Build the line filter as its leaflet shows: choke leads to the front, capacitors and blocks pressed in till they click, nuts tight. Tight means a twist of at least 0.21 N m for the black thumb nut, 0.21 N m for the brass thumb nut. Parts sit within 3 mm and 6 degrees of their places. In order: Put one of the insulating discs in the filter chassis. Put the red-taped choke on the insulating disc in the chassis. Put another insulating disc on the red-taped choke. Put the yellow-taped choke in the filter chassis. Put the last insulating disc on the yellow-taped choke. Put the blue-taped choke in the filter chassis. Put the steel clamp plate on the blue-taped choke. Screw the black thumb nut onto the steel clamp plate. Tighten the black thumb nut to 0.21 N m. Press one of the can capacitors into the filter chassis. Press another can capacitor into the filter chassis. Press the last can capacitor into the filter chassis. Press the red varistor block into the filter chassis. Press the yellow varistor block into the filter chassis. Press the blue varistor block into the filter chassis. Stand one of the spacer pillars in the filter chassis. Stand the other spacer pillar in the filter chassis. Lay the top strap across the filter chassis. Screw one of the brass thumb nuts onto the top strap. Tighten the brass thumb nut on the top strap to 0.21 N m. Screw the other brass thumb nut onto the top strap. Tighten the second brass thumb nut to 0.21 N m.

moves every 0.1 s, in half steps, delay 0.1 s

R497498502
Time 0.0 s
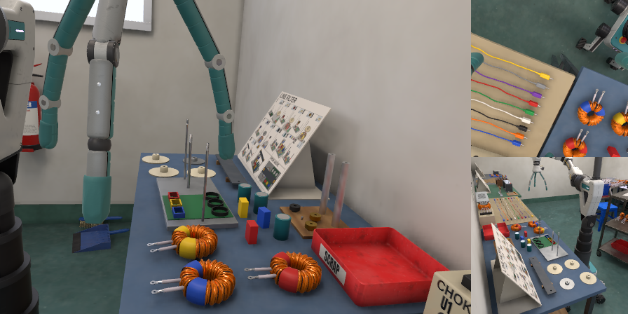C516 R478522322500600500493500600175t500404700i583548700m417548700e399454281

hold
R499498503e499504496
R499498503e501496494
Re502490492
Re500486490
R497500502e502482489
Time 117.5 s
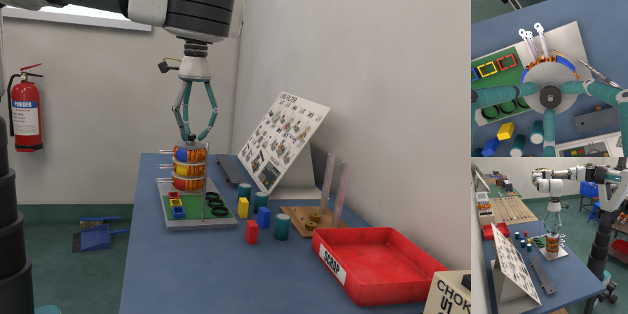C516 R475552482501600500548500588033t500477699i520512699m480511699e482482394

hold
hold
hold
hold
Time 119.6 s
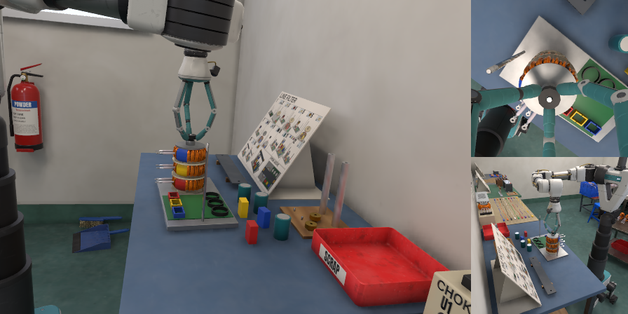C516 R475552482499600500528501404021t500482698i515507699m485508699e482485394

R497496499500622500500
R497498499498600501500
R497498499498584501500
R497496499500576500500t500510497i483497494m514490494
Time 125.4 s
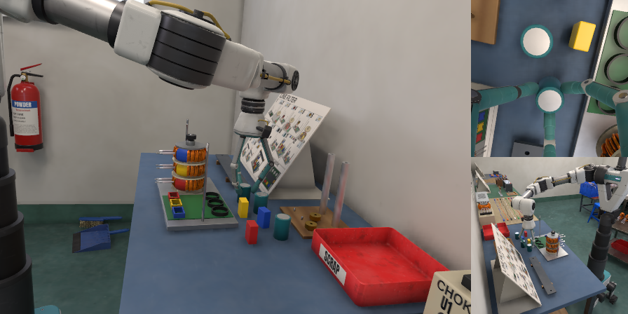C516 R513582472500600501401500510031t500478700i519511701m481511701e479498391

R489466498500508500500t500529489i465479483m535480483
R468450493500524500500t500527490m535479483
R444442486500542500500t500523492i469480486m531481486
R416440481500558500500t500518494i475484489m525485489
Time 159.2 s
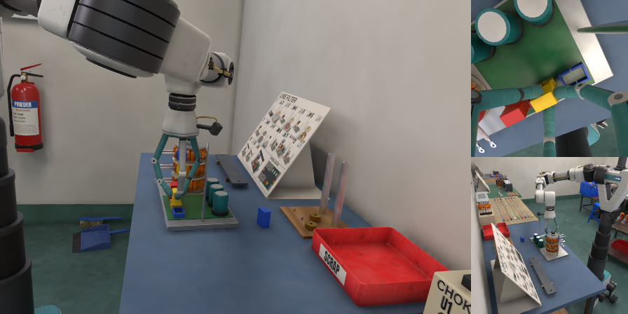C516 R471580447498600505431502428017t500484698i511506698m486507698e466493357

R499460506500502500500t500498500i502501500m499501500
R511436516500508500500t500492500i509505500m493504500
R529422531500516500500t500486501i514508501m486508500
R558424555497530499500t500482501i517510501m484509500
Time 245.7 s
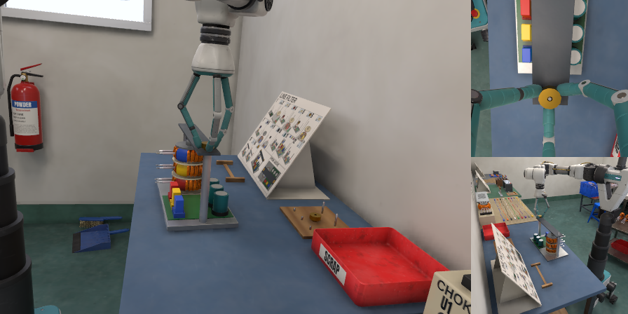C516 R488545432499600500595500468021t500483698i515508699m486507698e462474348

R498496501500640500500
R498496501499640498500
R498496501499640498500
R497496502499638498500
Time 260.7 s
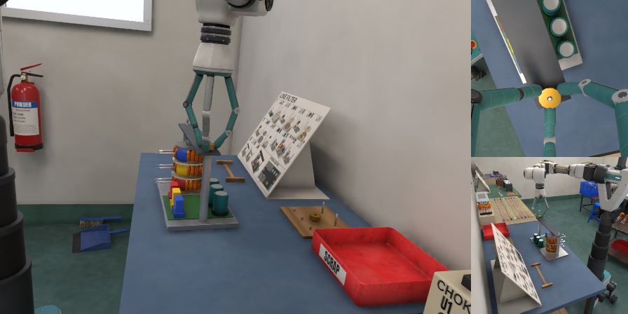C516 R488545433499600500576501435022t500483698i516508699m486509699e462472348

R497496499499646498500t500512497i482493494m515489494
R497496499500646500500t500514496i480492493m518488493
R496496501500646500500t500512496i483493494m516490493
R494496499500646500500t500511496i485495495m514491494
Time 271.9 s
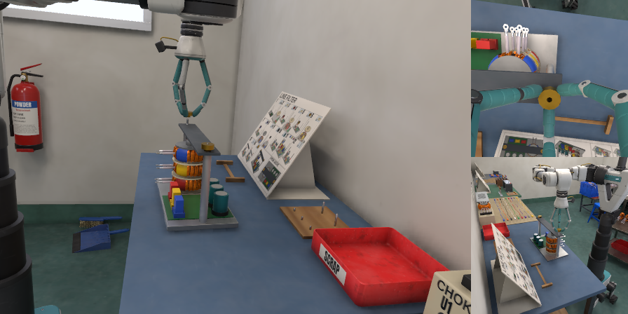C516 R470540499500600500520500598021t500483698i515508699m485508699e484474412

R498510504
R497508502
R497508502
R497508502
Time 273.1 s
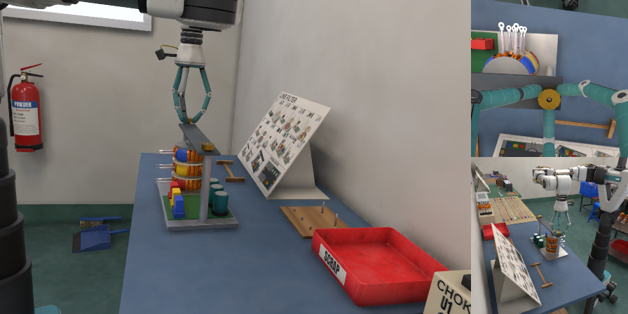C516 R470545499501600500520500598021t500483699i515508699m485508699e484476412

R498500501500620500500i480492493m522488491
R497500502500632500500m521487491
R499500503500634500500
R499500503500636500500
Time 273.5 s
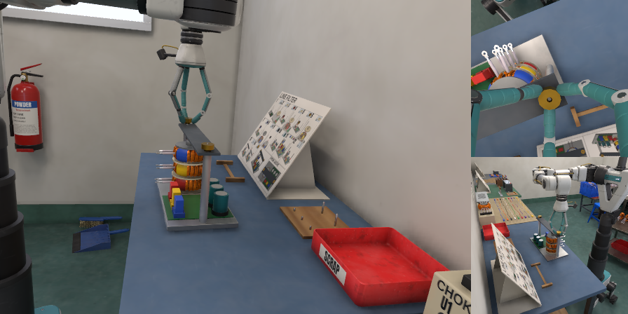C516 R470545499500600500569500572021t500484698i515508699m485509699e484477412

R498500501500636500500
R498500501500636500500e499498496
R500500500500636500500
R500500500500636500500
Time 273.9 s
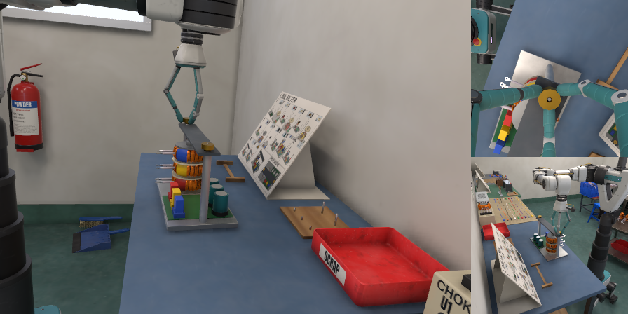C516 R470545499500600499600500502021t500484698i515508699m485508699e484478412

R499500498500636500500
R497500499499638498500
R497500499499638498500i479493493
R497500499500636500500
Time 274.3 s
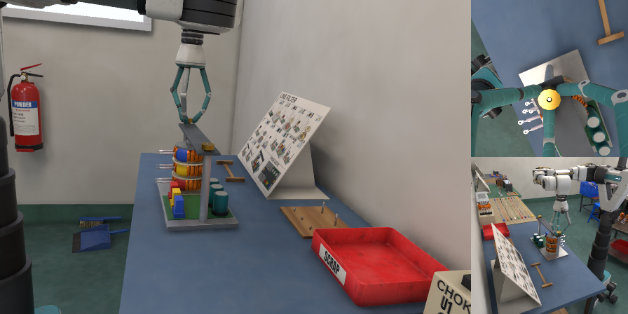C516 R470545499499600500573501431021t500483698i515508699m485508699e484478412

R497500499500636500500
R497500499500636500500
R497500499500636500500
R498502501500636500500e501500497
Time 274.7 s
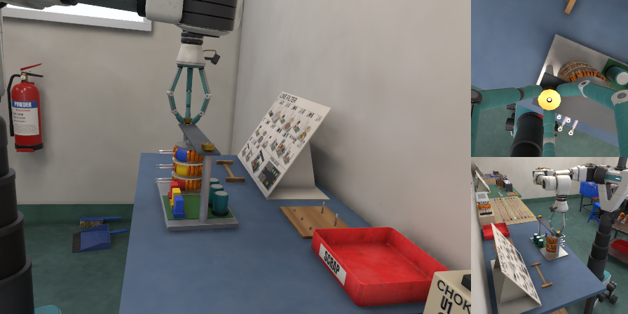C516 R470545499499600500503500400021t500484698i515508699m485508699e484479412

R498502501500636500500
R497502502500636500500
R497500502500636500500
R497500502500636500500
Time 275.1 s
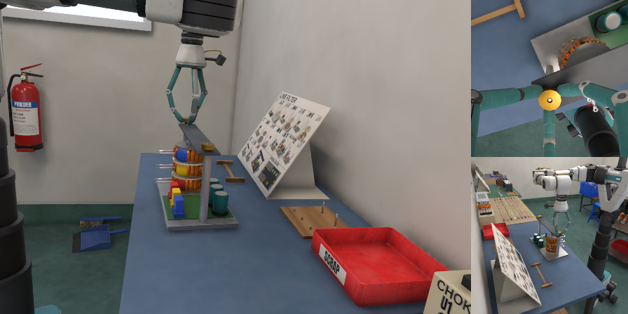C516 R470545499500600501439500420021t500484698i515509699m485509699e484479412

R497500502498636501500
R497502502498636501500
R497502502500636500500
R495502503500636500500i479492492m521485491
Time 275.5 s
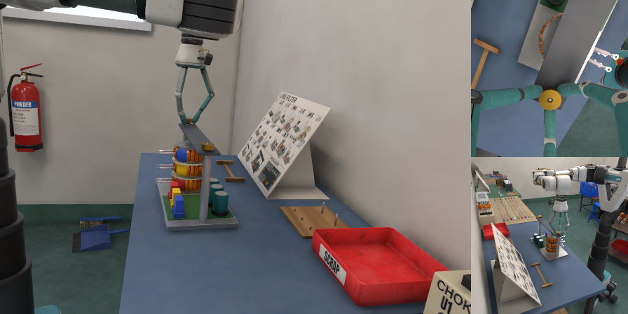C516 R470545499500600501400500496021t500484698i515509699m485509699e484480412

R495500503500636500500
R495500503500636500500
R496500505500636500500
R496500505500630500500
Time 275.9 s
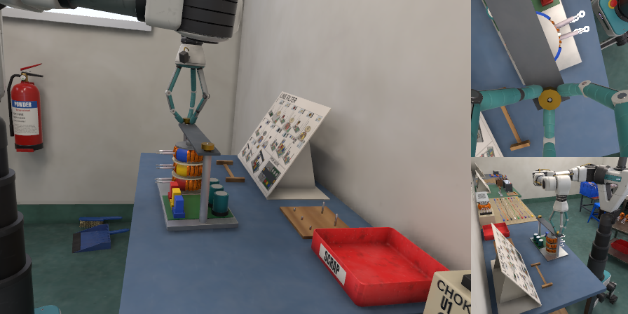C516 R470545499500600500426500567021t500484698i515509699m485508699e484481412

R498500504500594500500
R498500504500552500500
Rm522487491
hold
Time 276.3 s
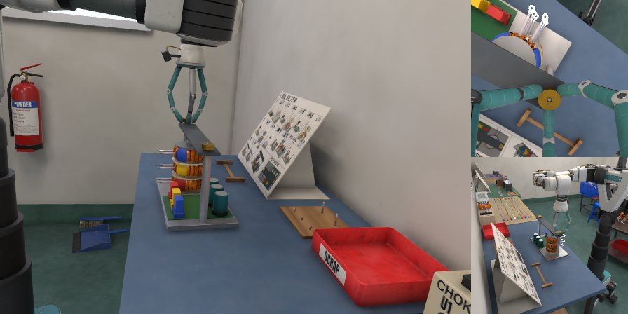C516 R470545499500600500476500597021t500484698i515508698m485508699e483482412

hold
hold
R498498504t500507498i489496497m511493496
R498494504500496500500t500501500i500500501m500500501
R498494504500476500500t500499500i501501500m499500500e501490494
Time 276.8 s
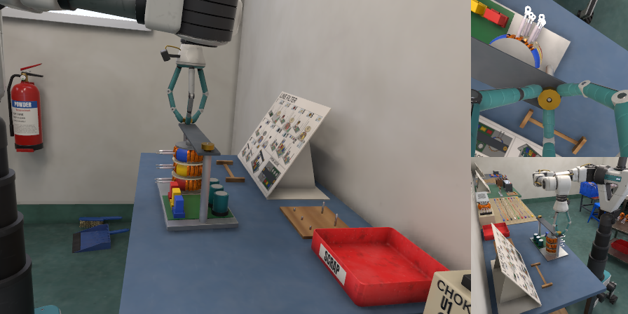C516 R470545499500600500478500598022t500483698i515508699m484508699e483482412

R497494502500450500500t500499500i501501500m499501500
R497496502502414499500t500499499i501501499m499501499
R497496502502384499500t500499500i502501500m498502500
R497498499500366500500
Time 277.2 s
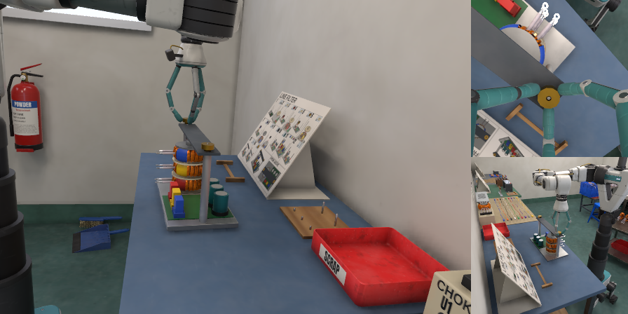C516 R470544500500600500449500586026t500480698i517509699m483509699e484481413

R497496499499358498500i501501500
R496496501499358498500i501501500m499501500
R496496501500356500500t500498500i502501500
R496498501500356500500m499501500
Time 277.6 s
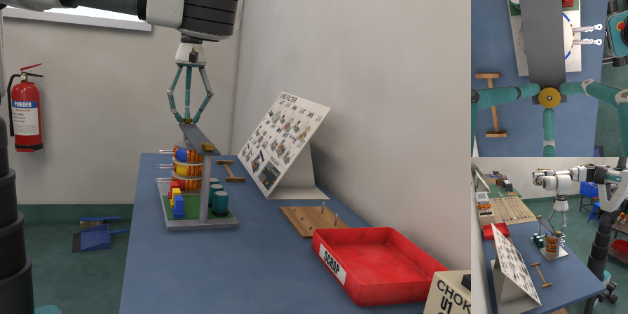C516 R470544499500600500406500533029t500479699i518511699m481510699e484480412

R497498499500356500500t500498501
R497498499500356500500m499501501
R497498499500356500500
R498498501500356500500e501488494
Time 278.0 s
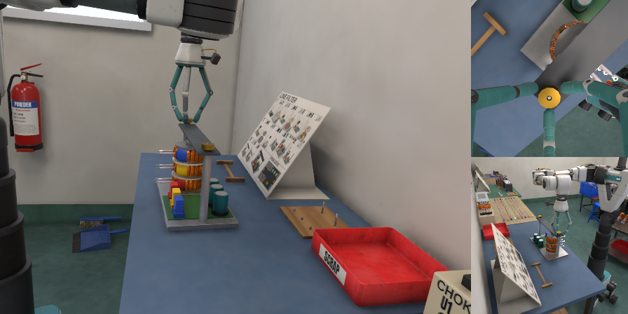C516 R470544499500600500417500444033t500477700i520511699m480511700e484480412

R498498501500356500500
R498498501500356500500
R497498499500356500500
R498498501500356500500
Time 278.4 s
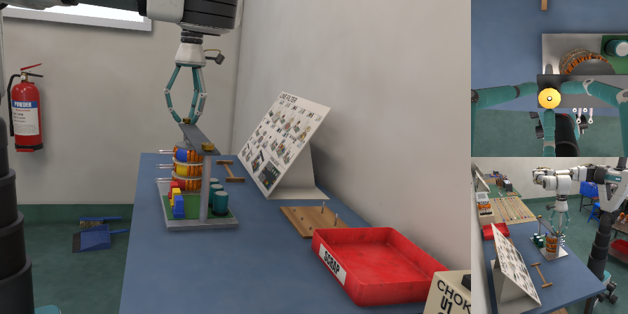C516 R470544499499600500485500401034t500477700i520511699m479512700e484478412

R497498499500356500500
R498498501500356500500
R497498502501356502500
R497498502501356502500
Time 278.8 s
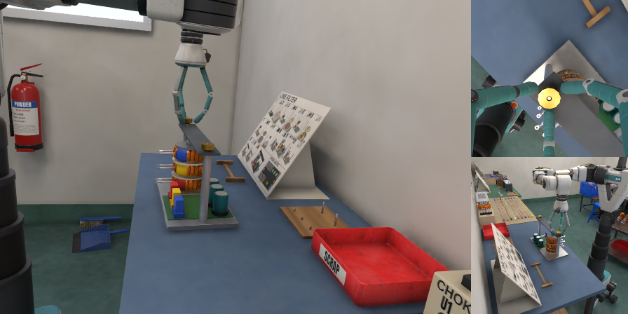C516 R470544499500600499562500422034t500477700i520511699m479512700e484478412

R496498501500356500500
R496498501500356500500
R496498501500356500500
R497500502500356500500
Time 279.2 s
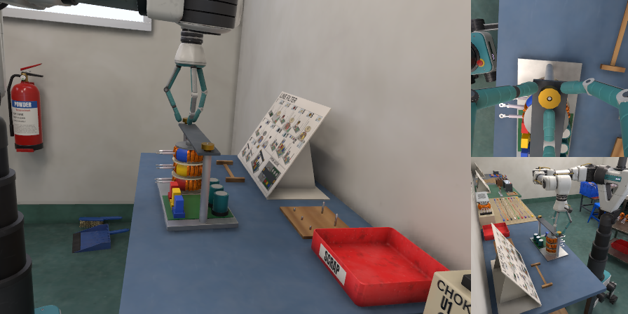C516 R470544499500600499600500493034t500477700i520511699m479512700e484478412

R497500502500358500500e501494497
R497498502500356500500
R497496502500356500500
R496496501500356500500
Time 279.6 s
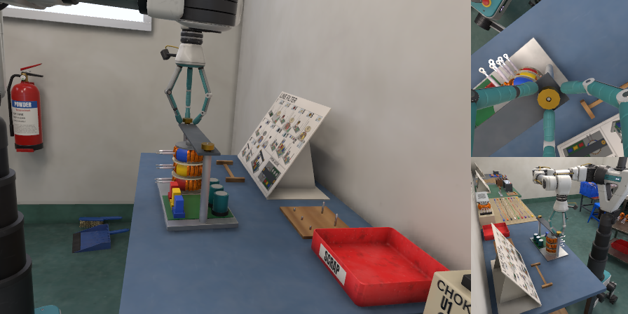C516 R470544499500600499573500568034t500477700i520511699m479512700e484477412

R497498499500364500500
R497498499500402500500
R497498499500446500500
hold
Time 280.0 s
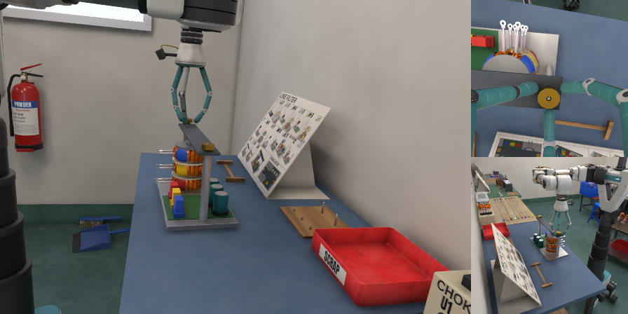C516 R470544499501600500512500599034t500477700i520511699m479512700e484477412

hold
hold
hold
R498498501500544500500t500506500i496498501m506497500
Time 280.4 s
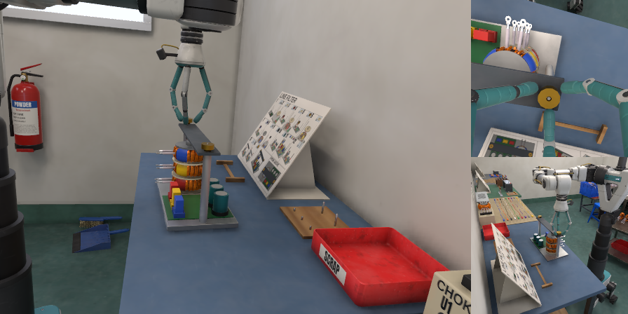C516 R470544499500600500507500600034t500477700i520511699m479512700e484477412

R498496501500588500500t500512500i491495501m511494500
R498496501500624500500t500511500i490495501m510494500
R498498501500634500500t500504498i497498498m504497498
R497498502500638500500t500510494i488493493m512492493e499500496
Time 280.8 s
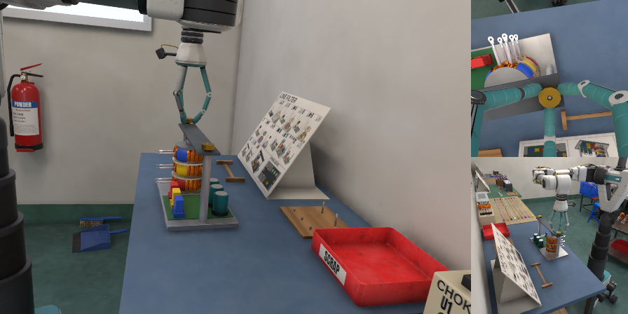C516 R470544499500600500553500585023t500482701i516509701m485509701e484477412

R497498502500638500500t500515493i482490491m518489491
R497496502500640500500t500512496i486493494m513492494
R496496501500640500500t500512496i486493494m514492494
R497496502500640500500t500514495i484491493m516490493
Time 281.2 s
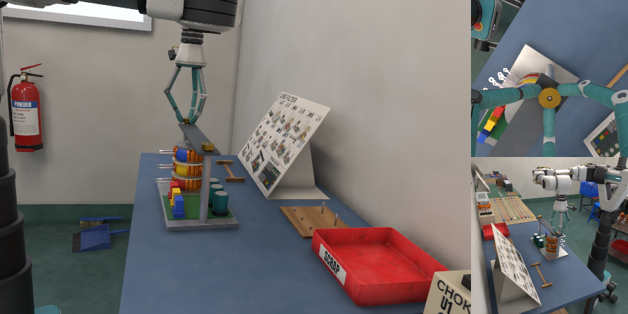C516 R470544499500600499595500532021t500483699i515508699m486508699e484477412

R497496502500640500500t500511497i487493495m513492495
R497496502499640498500t500512497i486492495m514492495
R497496502499638498500t500514496i484490494m517490493e501498497
R497496502499638498500t500516495i482489493m519489492
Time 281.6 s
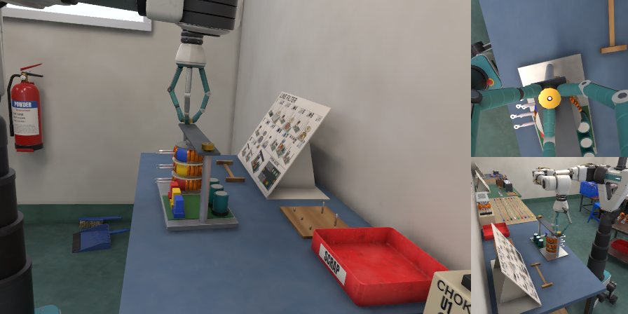C516 R470545499499600500589501454021t500483699i515509699m485508699e484478412

R498496501500638500500t500516494i480488492m520488491
R498496501500640500500
R498496501500640500500t500510497i487492495m513492495
R498496501499640498500t500512496i485490494m515491494
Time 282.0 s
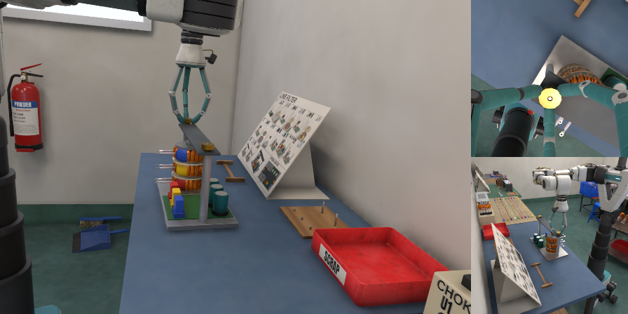C516 R470545499499600500520500402021t500483698i515509699m486508699e484478412

R497496499499640498500t500514496i483489493m518489493
R497496499499640498500t500516495i480488492m520488492
R497496499500640500500e500502493
R497496499500638500500
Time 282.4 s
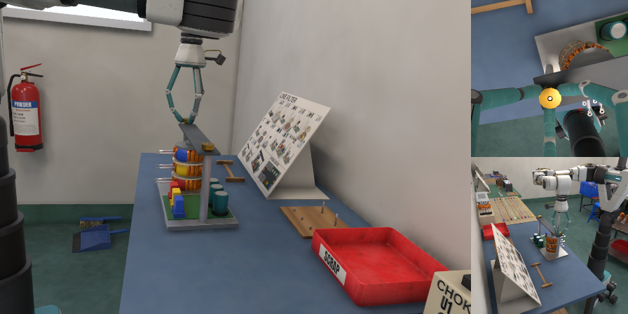C516 R470545499499600500443500418021t500483699i515509699m486508699e484479412

R497494499500638500500t500510497i487492495m513492495
R497494499500638500500
R497494499500640500500
R497496499500640500500
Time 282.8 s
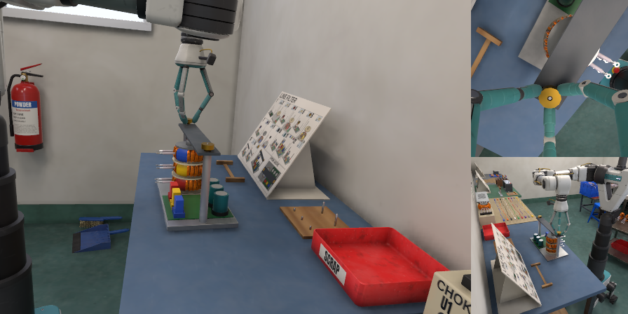C516 R470545499500600501402500483021t500483699i515509699m486508699e484480412

R497496499500640500500e501500497
R497496499500640500500
R497494499498640501500
R497494499498640501500
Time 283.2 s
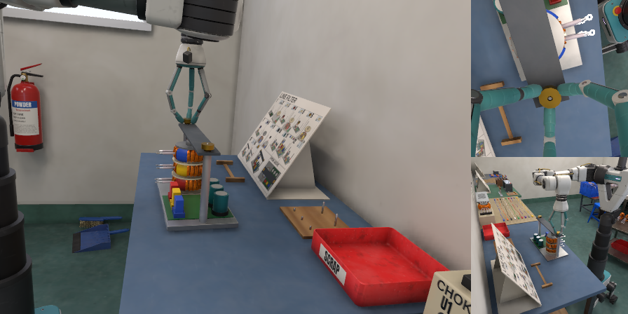C516 R470545499500600501419500559021t500483699i515509699m486508699e484480412

R497496499500632500500t500512496i485490494m515490494
R497496499499594498500t500510497i487491495m513492495
R497496499500552500500i486492495
hold
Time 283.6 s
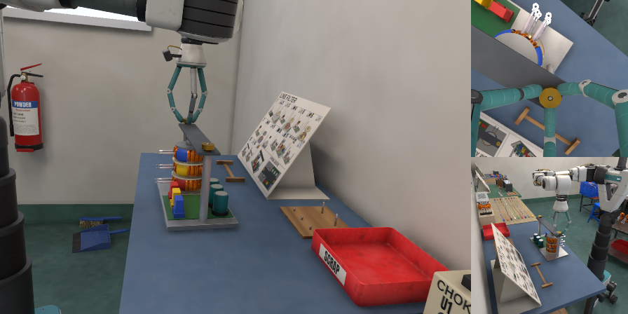C516 R470545499501600500473500596021t500483699i516508699m486509699e484481412

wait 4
R496494501
hold
hold
Rt500505499i493496498m506495498
R496494501499496498500t500501500i500500501m501500500
R496494501499476498500t500499500i501500500m499501500
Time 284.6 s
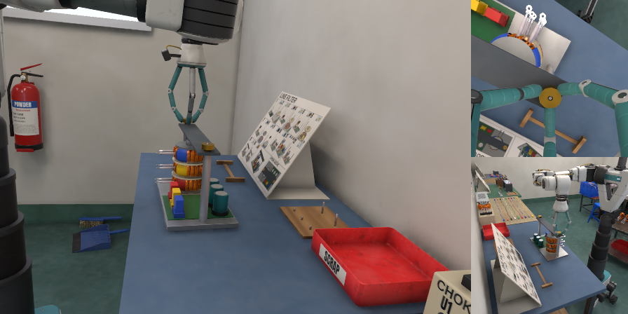C516 R470545499500600500478500597022t500483699i516509699m486509699e484481412

R496496501500450500500t500499500i501501500m499501500
R498498501500416500500t500498499i502501499m499501499
R498498501500386500500t500497499m499501499
R498498501500368500500t500498500m498501500
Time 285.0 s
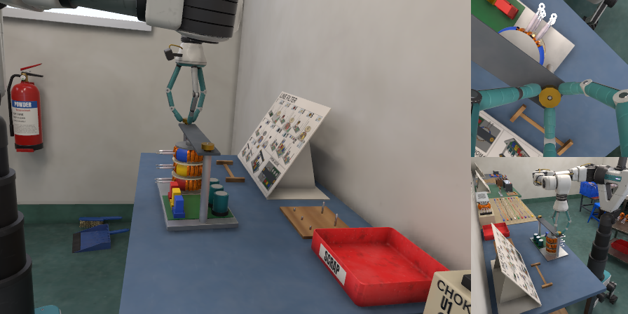C516 R470544499500600500462500592026t500481699i517510700m483510700e484481412

R496498501500360500500
R496500501500358500500t500499500i501501500m498501500
R496500501500356500500t500498500m498501500
R496500501500356500500e501490494
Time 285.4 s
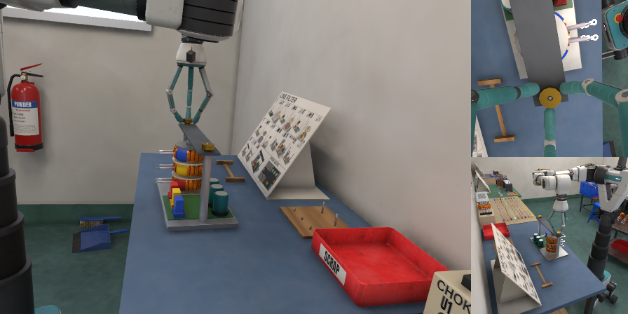C516 R470544499500600500406500533031t500479699i519511699m481511699e484480412

R496498501502356499500t500499501
R497498502502356499500
R498498501502356499500
R497498499500356500500
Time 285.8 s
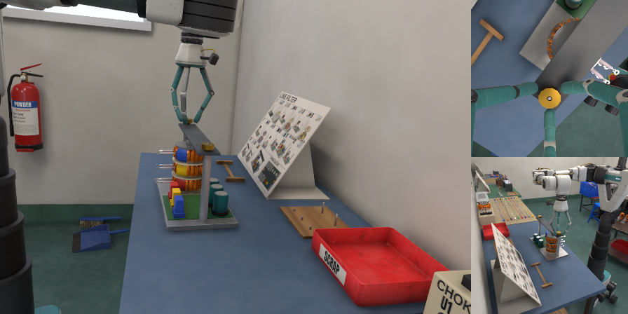C516 R470544499500600501412500453033t500477699i520511699m480512699e484479412

R497498499500356500500
R496498501499356498500
R497498502500356500500
R497498502500356500500
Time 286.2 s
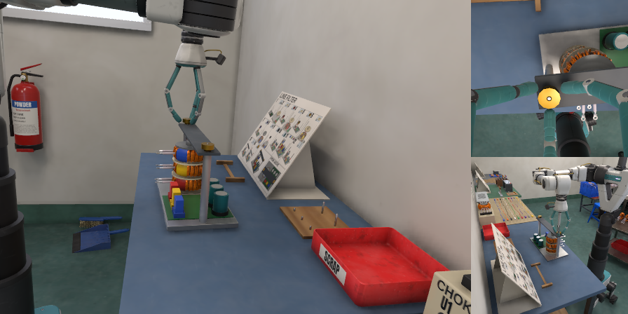C516 R470544499499600500475500403033t500477700i520511699m480512699e484479412

R498498501500358500500
R497498499502358499500
R497498499502356499500
R497498499500356500500
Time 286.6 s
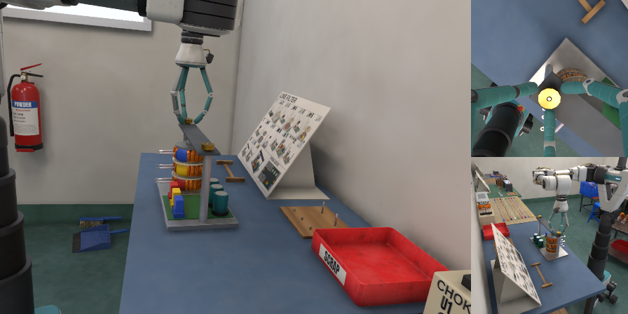C516 R470544499499600500553500415033t500477700i520511699m480512699e484478412

R497498502500356500500e501492497
R497498502500356500500
R497496502500356500500
R497496499500356500500
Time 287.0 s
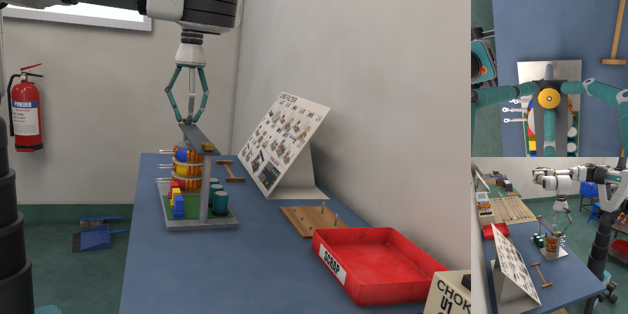C516 R470545499500600499598500482033t500477700i520511699m480512699e484477412

R497498499500356500500
R497498499500356500500
R497498499500356500500
R496496501500356500500
